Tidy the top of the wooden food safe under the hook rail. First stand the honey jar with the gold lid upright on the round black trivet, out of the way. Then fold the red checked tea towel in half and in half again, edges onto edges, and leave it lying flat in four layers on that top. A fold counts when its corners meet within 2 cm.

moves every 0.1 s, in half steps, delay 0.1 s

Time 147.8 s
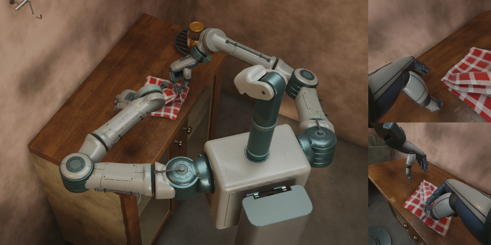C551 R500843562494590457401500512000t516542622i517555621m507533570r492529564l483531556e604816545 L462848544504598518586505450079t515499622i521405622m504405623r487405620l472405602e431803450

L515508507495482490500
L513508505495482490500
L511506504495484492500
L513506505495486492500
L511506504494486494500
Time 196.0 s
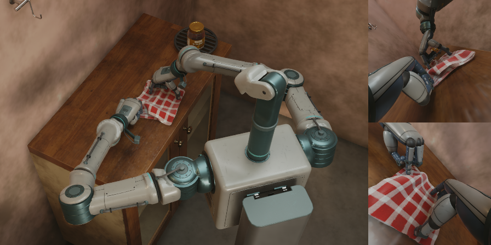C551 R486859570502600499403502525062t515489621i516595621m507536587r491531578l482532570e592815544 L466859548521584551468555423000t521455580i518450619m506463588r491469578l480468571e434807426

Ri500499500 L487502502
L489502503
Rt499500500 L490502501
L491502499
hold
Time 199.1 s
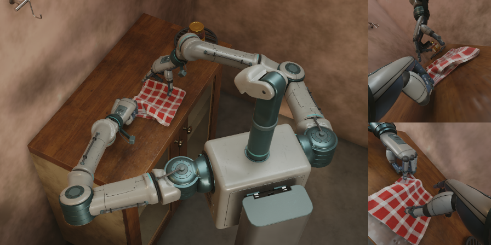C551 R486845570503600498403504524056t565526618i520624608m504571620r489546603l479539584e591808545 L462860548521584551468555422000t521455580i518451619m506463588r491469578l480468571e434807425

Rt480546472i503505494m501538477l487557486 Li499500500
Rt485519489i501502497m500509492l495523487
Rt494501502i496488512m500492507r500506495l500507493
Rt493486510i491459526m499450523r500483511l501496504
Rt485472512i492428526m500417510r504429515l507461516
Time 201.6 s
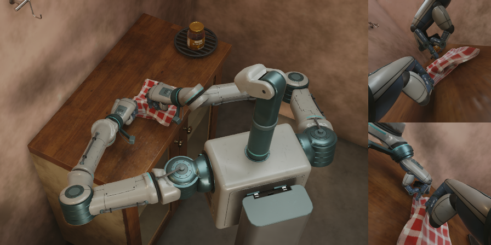C551 R476849545470592526417461540000t522545580i518550619m506537588r492532578l480532571e597820544 L462860548521584551468555422000t521455580i518450619m506463588r491469578l480468571e434807425

R490512489
R498506496
hold
hold
R499500502
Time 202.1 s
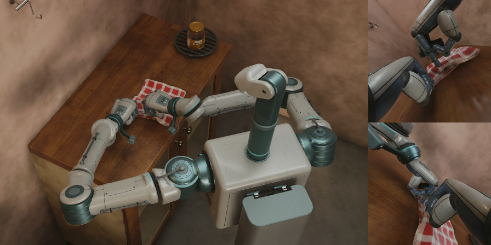C551 R473852543466589530420456541000t522545580i518550619m506537588r492532578l480532571e594824542 L462860548521584551468555422000t521455580i518450619m506463588r491469578l480468571e434807425

hold
L500496500
L500486500
L496482495
L494484487
L489488479
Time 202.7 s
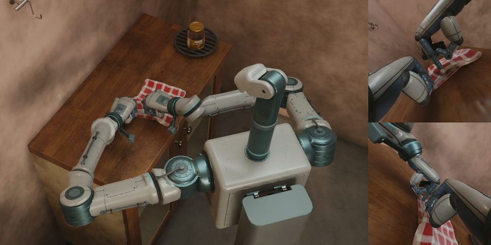C551 R473852543466589530420456541000t522545580i518550619m506537588r492532578l480532571e594823542 L461857547521584550468555422000t521455580i518451619m506463588r491469578l480468571e434807424

L485492475
L483496471
L483498471
L484500472
L487502476
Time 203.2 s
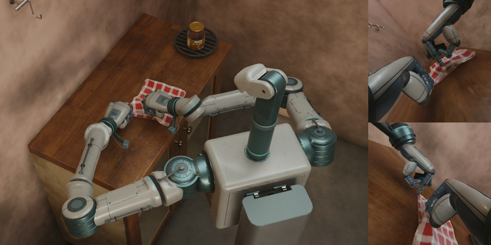C551 R473852543466589530420456541000t522545580i518550619m506537588r492532578l480532571e594823542 L457855539521584551468555423000t521455580i518451619m506463588r491469578l480468571e438807414

L489502479
L490502482
L493500489
hold
hold
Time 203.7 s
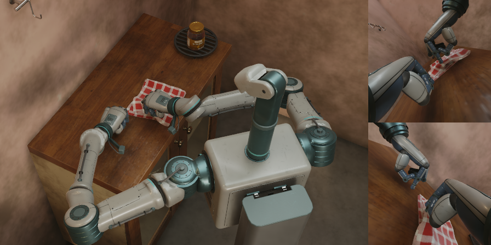C551 R473852543466589530420456541000t522545580i518550619m506537588r492532578l480532571e594823542 L455856535521584551468555422000t521455580i518451619m506463588r491469578l480468571e440808411

hold
R508498498498500499500 L500500504
R517498499 L500500507
R523498500498498499500e523502504 L503500511
R529500499497496498500 L502500513e492496514
R529498499495496497500 L502500515
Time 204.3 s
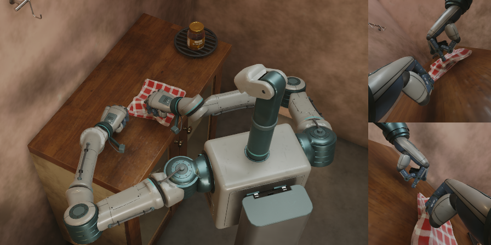C551 R476852542467590529419457541000t522545580i518550619m506537588r492532578l480532571e597823543 L455856537521584551468555423000t521455580i518451619m506463588r491469578l480468571e439808412

R531498500495496497500 L503502518
R532500501495496497500 L503500518
R533502499497496498500 L505500519
R533508499497496498500 L504502521
R532514501497496498500 L504504521
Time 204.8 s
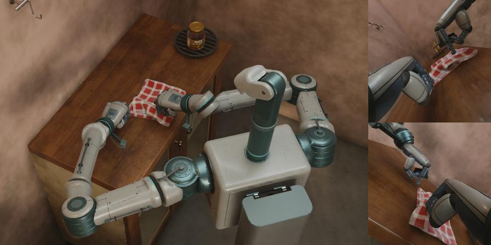C551 R486852542468592524417461539000t522545580i518550619m506537588r492532578l480532571e608822544 L456856542521584550468555422000t521455580i518451619m506463588r491469578l480468571e436807418

R525518501497496498500 L502506520
R513520501 L502508515
R504522500e506514494 L501508510
R500520500 L500508504
R500514500 L500508500
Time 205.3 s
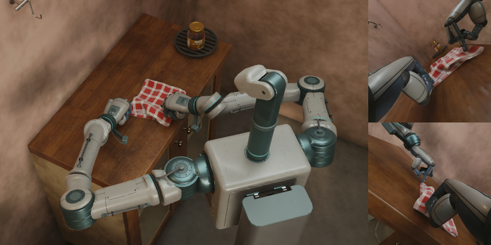C551 R491856542468592521416462538000t522545580i518550619m506537588r492532578l480532571e612823543 L456857546521584550468555422000t521455580i518451619m506463588r491469578l480468571e435807422

R500508500
R500508500
R500508500
R500508500
R500508500
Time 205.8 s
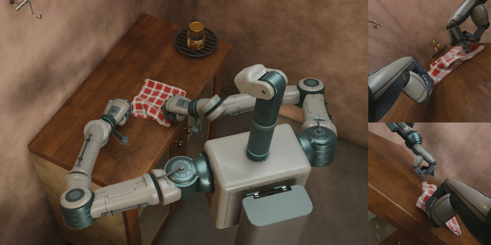C551 R491859542468592521416462538000t522545580i518550619m506537588r492532578l480532571e612824542 L456858546521584551468555422000t521455580i518451619m506463588r491469578l480468571e435807422

hold
hold
L500502500
L500506500
L500508500
L499506502
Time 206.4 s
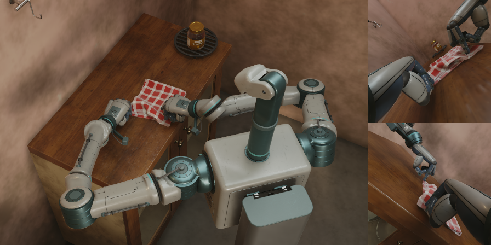C551 R491859542468592521416462538000t522545580i518550619m506537588r492532578l480532571e612825542 L457859546521584551468555422000t521455580i518451619m506463588r491469578l480468571e435807422

L499506502
L500506500
L500506500i500499500
hold
Ri500499500 L497504501
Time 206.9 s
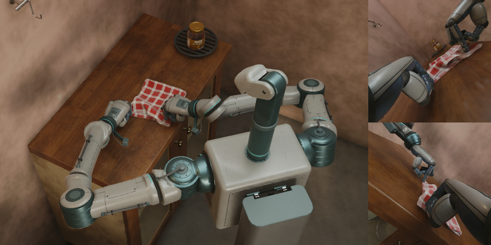C551 R491859542468592521416462538000t522545580i518550619m506537588r492532578l480532571e612825542 L457860546521584551468555423000t521455580i518450619m506463588r491469578l480468571e435807423

L496504502
L493504503i500501500
L493504503
L493504503
Ri500498499 L493504503
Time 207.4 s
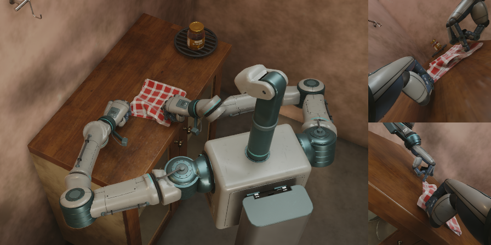C551 R491859542468592521416462538000t522545580i518550619m506537588r492532578l480532571e612825542 L456860546521584551468555423000t521455580i518449620m506463588r491469578l480468571e435807423

Li500502499
L495504501
L493502503
L493502503i500503499
Li501504499
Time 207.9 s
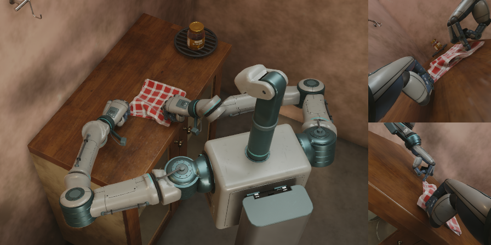C551 R491859542468592521416462538000t522545580i518550619m506537588r492532578l480532571e612825542 L455860547521584551468555423000t521455580i518450619m506463588r491469578l480468571e434807424

Ri500497499
Li500502499
hold
Ri501496498
L495504501
Ri501495498
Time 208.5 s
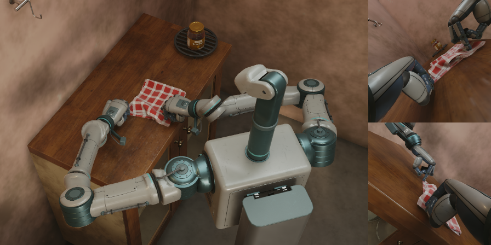C551 R491859542468592521416462538000t522545580i518550619m506537588r492532578l480532571e612825542 L455860547521584551468555423000t521455580i518451619m506463588r491469578l480468571e434807424

Ri501494498 L493504500
hold
R500506500i501493497 L495504501i500501499
L496504502
L496504502
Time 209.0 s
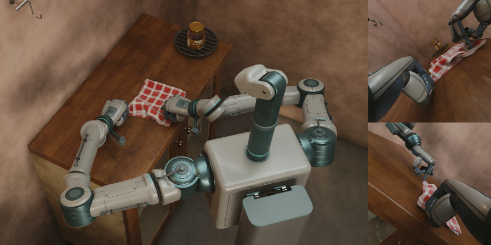C551 R491859542468592522416462538000t522545580i518548618m506537588r492532578l480532571e612825542 L454860547521584551468555423000t521455580i518451619m506463588r491469578l480468571e434807424

Ri501493497 Li501504499
Ri501493497
Ri501492497 Li501505498
Li500503498
hold
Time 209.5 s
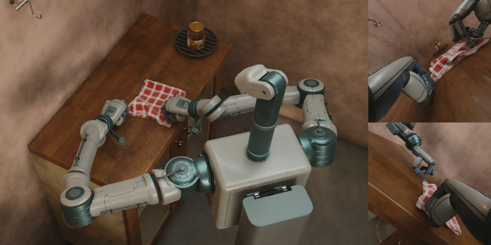C551 R491859542468592522416462538000t522545580i519545617m506537588r492532578l480532571e612825542 L454860547521584551468555423000t521455580i518452619m506463588r491469578l480468571e434807424

Ri501494497 Li500503498
R499504502i501495497 Li501505498
R496500502i501495497
R496496502i501495497 Li501506498
R496494502i501496498 Li501508497
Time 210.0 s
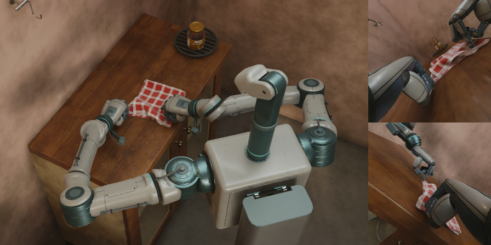C551 R490859542468592521416462538000t522544580i519545618m506537588r492532578l480532571e612825542 L454860547521584551468555423000t521455580i518453618m506463588r491469578l480468571e434807424

R497490501i500499499 Li502509496
R499488502i499507503
R499488502i499507503
R499490502i499506503 Li501506497
R498492499
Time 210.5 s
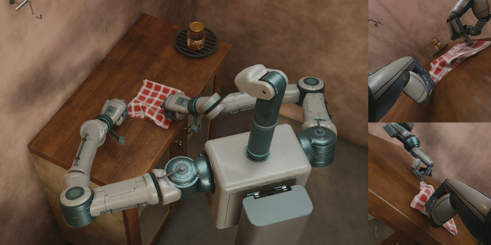C551 R490856542468592521416462538000t522545580i518548618m506537588r492532578l480532571e612823543 L453860548521584551468555423000t521455580i519457616m506463588r491469578l480468571e434807424

R498494499
Li501506497
Li501507497
Li501507496
Li501504497
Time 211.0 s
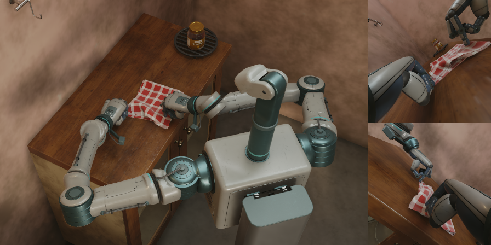C551 R490855542468592521416462538000t522545580i518550619m506537588r492532578l480532571e612822543 L453860547521584551468555423000t521456580i519459616m506463588r491469578l480468571e434807424

L498506499i501503498
L498502496i500502499
L497496493
L498490492
L500486488i500501500
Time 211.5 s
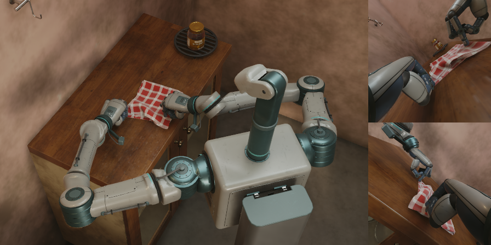C551 R490855542468592521416462538000t522545580i518550619m506537588r492532578l480532571e612822543 L453859547521584551468555422000t521455580i519459615m506463588r491469578l480468571e435807423

L502486485i499494503
L503490483i499493503
L504494481
L501496482i499497501
L502498485
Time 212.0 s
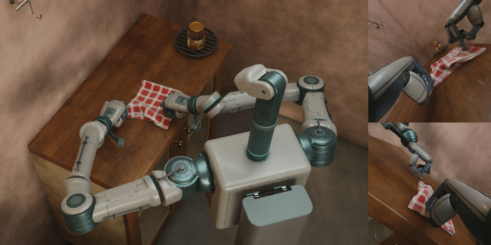C551 R490855542468592521416462538000t522545580i518550619m506537588r492532578l480532571e612822543 L454856543521584551468555422000t521456580i518452619m506463588r491469578l480468571e436807418

L501500487
hold
hold
hold
R504482505 L505488487
